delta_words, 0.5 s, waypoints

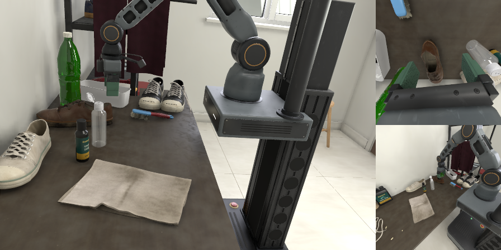R -229 342 1010, -1 100 0, 30 0 -95, 94. Camera 498, 5 41 91, 99 -12 0

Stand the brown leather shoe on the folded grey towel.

R left 87 down 4 away 19 cw 2
